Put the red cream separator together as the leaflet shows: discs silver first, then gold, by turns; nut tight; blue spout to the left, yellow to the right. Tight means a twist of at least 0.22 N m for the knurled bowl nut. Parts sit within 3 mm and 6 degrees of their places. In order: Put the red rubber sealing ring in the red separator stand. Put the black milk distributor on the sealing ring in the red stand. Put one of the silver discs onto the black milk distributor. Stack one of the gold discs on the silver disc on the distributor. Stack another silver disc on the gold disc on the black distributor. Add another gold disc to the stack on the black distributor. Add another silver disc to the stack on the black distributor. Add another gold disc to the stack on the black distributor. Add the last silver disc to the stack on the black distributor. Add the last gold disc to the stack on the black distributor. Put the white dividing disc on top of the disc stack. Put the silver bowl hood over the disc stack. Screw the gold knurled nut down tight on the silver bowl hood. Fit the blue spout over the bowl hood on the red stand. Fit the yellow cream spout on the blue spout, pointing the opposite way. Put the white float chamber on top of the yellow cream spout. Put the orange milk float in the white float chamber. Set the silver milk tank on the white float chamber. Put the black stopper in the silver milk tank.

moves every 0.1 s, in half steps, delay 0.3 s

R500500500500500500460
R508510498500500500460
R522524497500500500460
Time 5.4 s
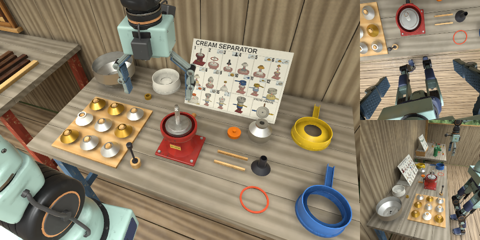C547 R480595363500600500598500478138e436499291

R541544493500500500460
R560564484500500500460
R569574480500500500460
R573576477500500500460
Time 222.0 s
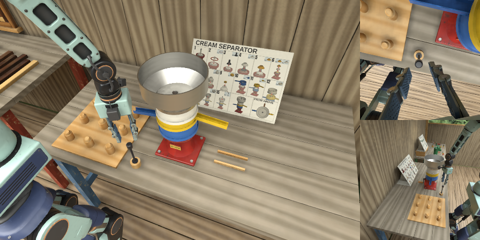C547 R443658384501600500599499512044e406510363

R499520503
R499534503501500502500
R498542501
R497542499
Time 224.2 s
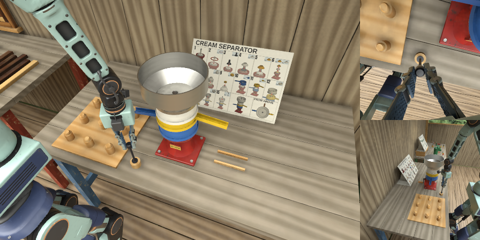C547 R442668384500600501599500512020e415516367

R499394507
R502396506
R507398501
R510398503
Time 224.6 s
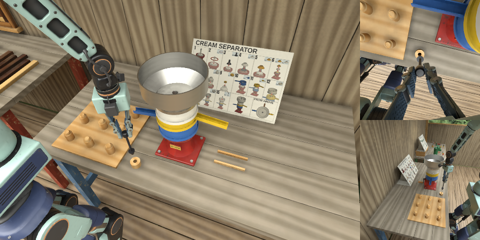C547 R442650384500600501599500512020e400507359

R512398504
R515398505
R519400505
R518398508
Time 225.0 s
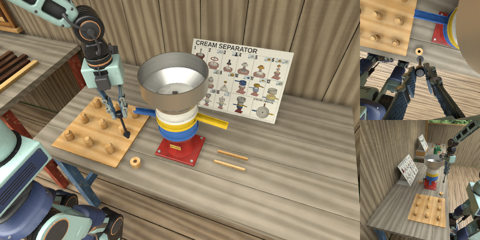C547 R443627384500600501599500512020e382501354

R516394513
R518392512
R524394512
R537402517
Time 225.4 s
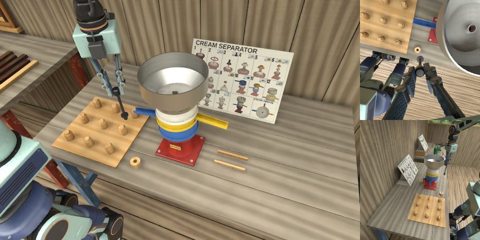C547 R447604386500600501599500512020e373499351

R551410525
R569430533
R581454541
R592478547500498500500e602528528
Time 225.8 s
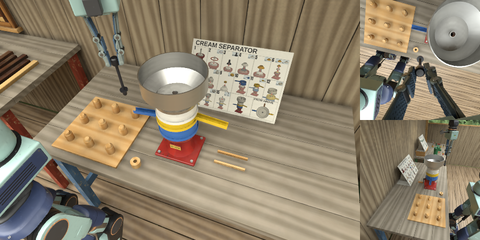C547 R452581389500600501599500512020e373499351

R596498546
R591518539
R577536536
R553556524
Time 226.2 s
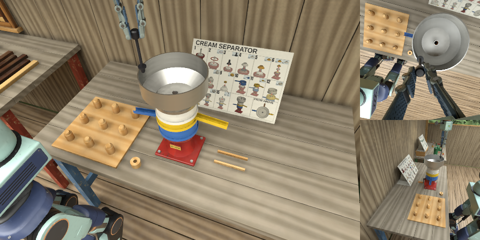C547 R469569397499600500599501513020e391503357

R530568511
R514574503
R507574501
R501560502
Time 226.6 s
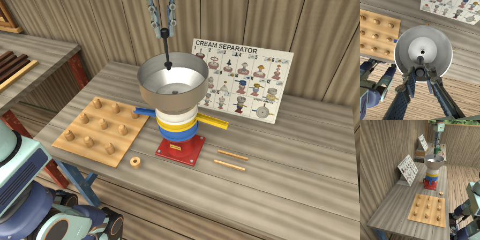C547 R485576404499600500599501513020e408511363

R498544501
R497522499
R498508501
R500500500
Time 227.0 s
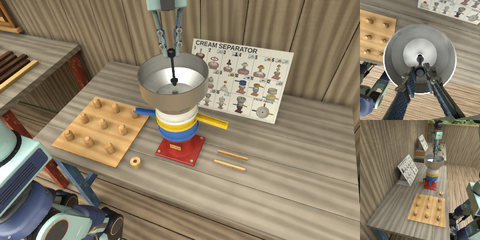C547 R487592405499600500599501513020e410512363

hold
R500500500
R500508500
R502518499500502500500
R502524499
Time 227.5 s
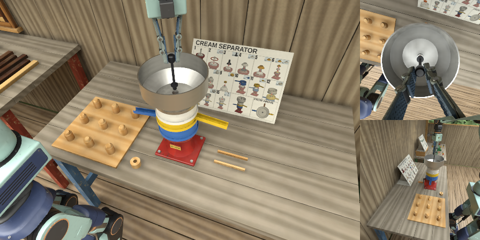C547 R486595405500600501599500513020e410512363

R499524498
R499520498
R499514498
R499508498
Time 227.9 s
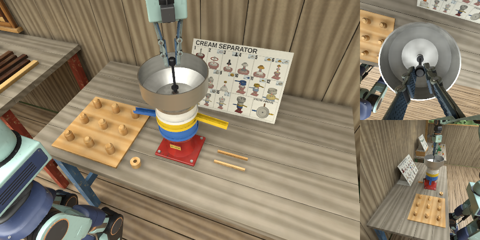C547 R487597404500600501599500512020e410513363

hold
hold
R500500500500500500519
hold
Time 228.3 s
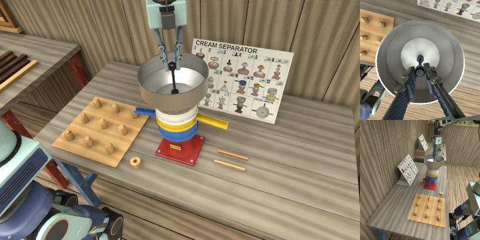C547 R486601404499600500599500512020e411513363

hold
hold
R500496500
R501482502
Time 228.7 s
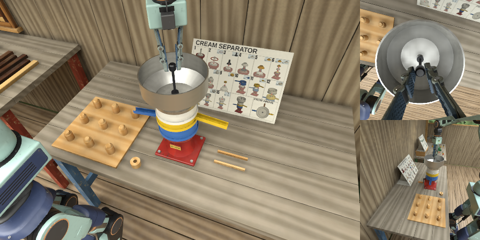C547 R486601404500600501599500512029e411513363

R500464500
R501444491
R501430476
R506434455
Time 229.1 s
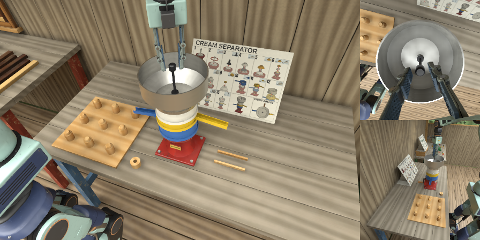C547 R487600404500600501599500512039e410513363

R508446441
R509462447
R507476463
R504488483
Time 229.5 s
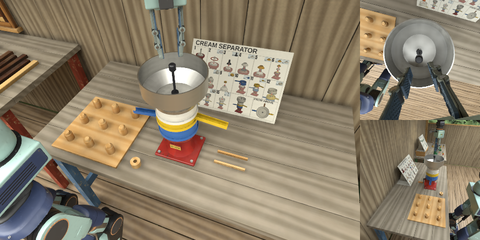C547 R487586399500600501599500512040e408511361

hold
hold
hold
hold
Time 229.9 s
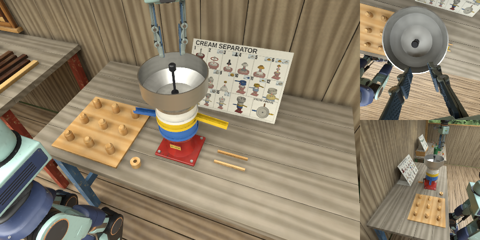C547 R488580390500600501599500512039e407510358

hold
hold
hold
hold
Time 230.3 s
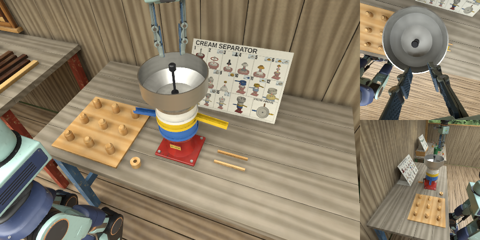C547 R488580390500600501599500512039e407510358

hold
hold
hold
hold
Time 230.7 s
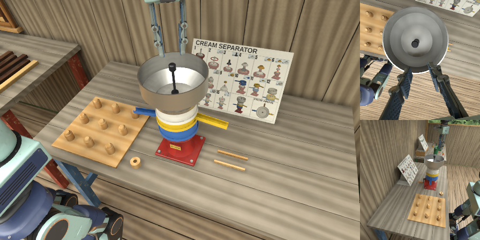C547 R488580390500600501599500512039e407510358

done
